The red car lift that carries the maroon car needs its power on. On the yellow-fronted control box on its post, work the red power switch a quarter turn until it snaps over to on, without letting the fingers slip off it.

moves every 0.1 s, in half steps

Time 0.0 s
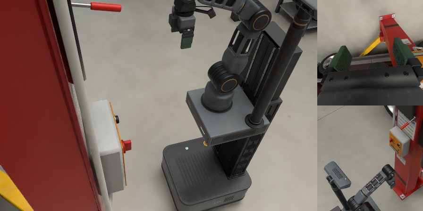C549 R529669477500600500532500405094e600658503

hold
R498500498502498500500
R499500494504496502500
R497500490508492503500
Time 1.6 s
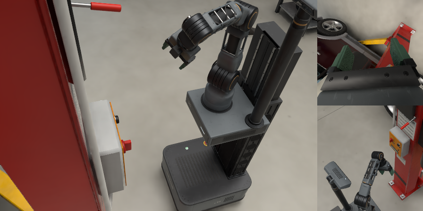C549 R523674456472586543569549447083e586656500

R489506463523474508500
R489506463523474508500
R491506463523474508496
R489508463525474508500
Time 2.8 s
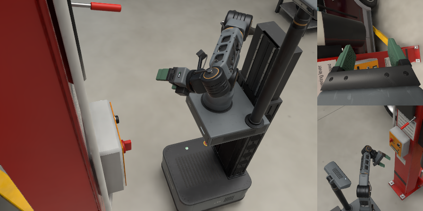C549 R516678429428548551566570527073e580657484

R488506457525474508500
R488504459523474508500
R489504461523474508496
R491506461525472508500
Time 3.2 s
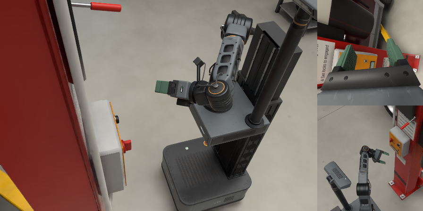C549 R514679421418535545556567549069e579658480

R492506459525472508500
R492504459525474508500
R492506457523474508497
R490508457523474508500
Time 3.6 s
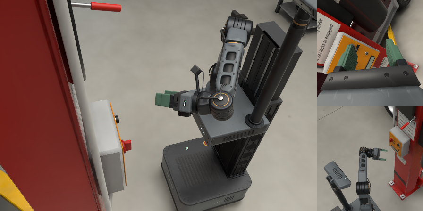C549 R512680411407521531537557573066e579659477

R490506459525474508500
R492506457525474508500
R494506457525472508496
R492508457525472508500
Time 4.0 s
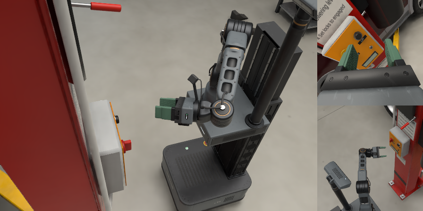C549 R510682401402511514517543589062e579660475

R492506457523474508500
R490508457524474506500
R492510455526474506497
R492510457525474508500
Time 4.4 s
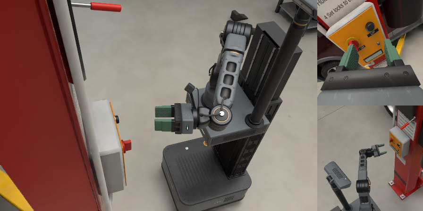C549 R508684391400504496497525597059e578660473

R494510455523472508500
R494508459521474508500
R495506467519478508500
R496504472518482506500
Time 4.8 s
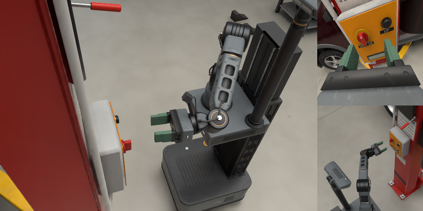C549 R507685383402500479479509597059e578661472

R498504476514484503497
R498502480512488503500
R497502486508492503500
R499500490504494502500
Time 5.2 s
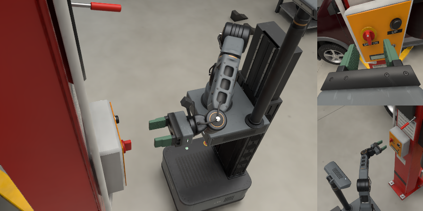C549 R506686379404500471471501596056e577661471

hold
hold
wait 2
R496502500
R490506497500500500496
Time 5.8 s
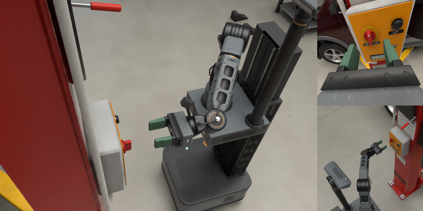C549 R506686379405500470470500595056e577661471

R485508493
R481510490500498500492
R477512490
R473514490500500500495
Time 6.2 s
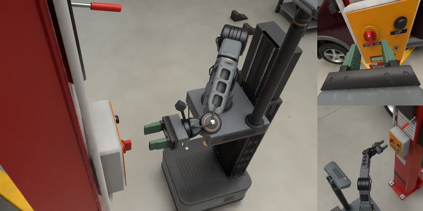C549 R502688377405500469469500595048e575662468

R471512489500500500500
R469510487500498500496
R469504489
R469504489500500500496
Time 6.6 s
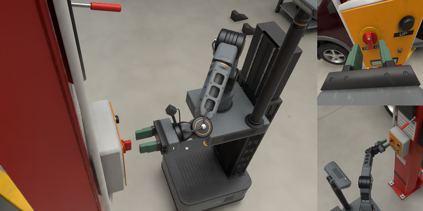C549 R496690374405500469469500595039e572664465

R471502489
R473502492500500500497
R474502494
R478502494
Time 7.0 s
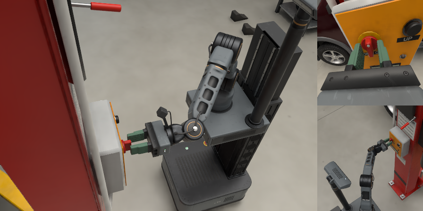C549 R489691372405500469469500595032e569666462

R482500494
R488498497
R494502499
R498502500500500500497
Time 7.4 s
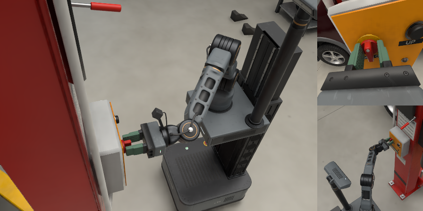C549 R486691371405500469469500595032e568667460

R500500500500500500497
hold
hold
hold
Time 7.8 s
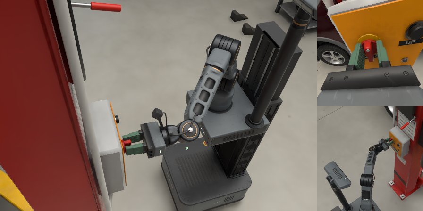C549 R486691371405500469469500595029e568667460

hold
hold
R502500498500500500492
R502498498500500500471
hold
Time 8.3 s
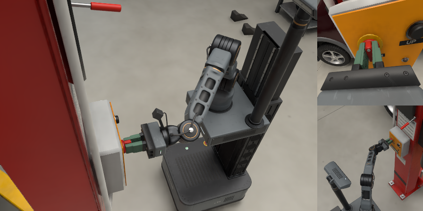C549 R486691371405500469469500595012e568667460

hold
hold
hold
hold
R502500500494500497500
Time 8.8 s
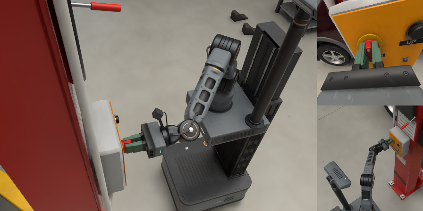C549 R486691371405500468468501595012e568667460

R502500498488500495500
R502500498484500495500
R500500498481500492500
R500500500477500492500
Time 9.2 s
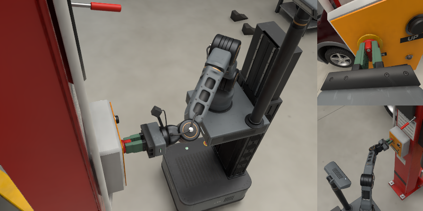C549 R486691371405500468469512594012e568667460

R500500500479500492500
hold
R500500500496500498500
hold
hold
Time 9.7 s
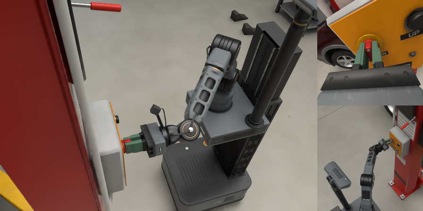C549 R486691371405500468469522592012e568667461

hold
R502500500494500497500
R502500498486500495500
R502498498479500492500
R504498498473500492500
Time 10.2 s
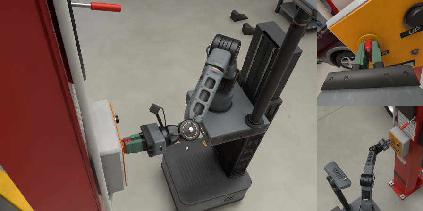C549 R486691371405500468470532590012e568667460

R504498498469500489500
R504498498469500489500
R502500498469500489500
R502500498471500489500
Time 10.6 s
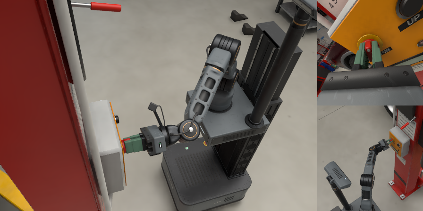C549 R486691371405500468473552581012e568667461

R502500498471500489500
R502500498469500489500
R504500498469500489500
R504500498471500489500
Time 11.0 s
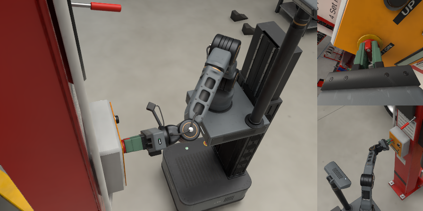C549 R486691371405500468478573565012e568667461

R504500498469500489500
R504500498469500489500
R504500498471500489500
R504500498469500489500
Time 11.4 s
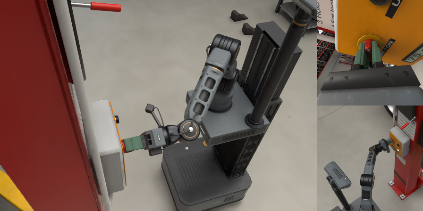C549 R486691371405500468484586549012e568667461

R504500498469500489500
R504500498471500489500
R504500498469500489500
R504498498469500489500
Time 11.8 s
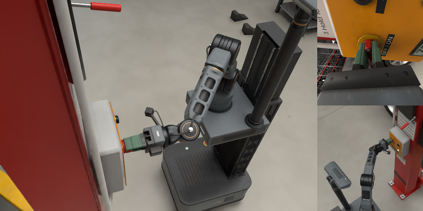C549 R486691371405500468491596528012e568667461

R504498498469500489500
R504498498471500489500
R504498498477500492500
R504498498482500494500
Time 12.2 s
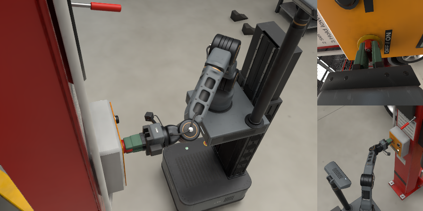C549 R486691371405500468499600504012e568667461

hold
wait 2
R504498498500500500526
hold
hold
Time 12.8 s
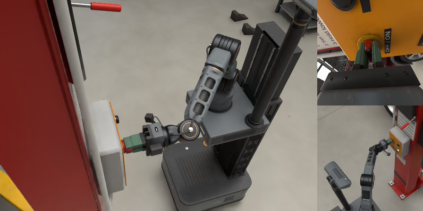C549 R486691371405500468500600500012e568667461

hold
hold
hold
R500500500
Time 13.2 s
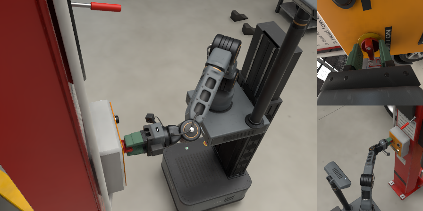C549 R487691371405500468500600500038e568667461

hold
R504500502500500500511
R511500507
R521500510500500500522
R527500510
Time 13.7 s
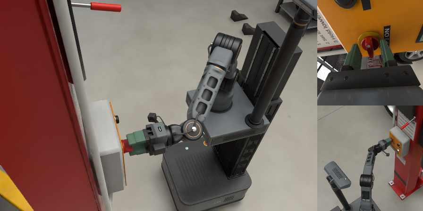C549 R489691372405500468500600500048e569666462

R535500511500500500523
R545500514
R549498518500500500516
R549498518
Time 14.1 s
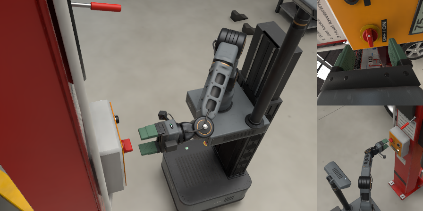C549 R497691374405500468500600500075e573663466

R549500518500502500514
R551502517
R547502514
R539500513
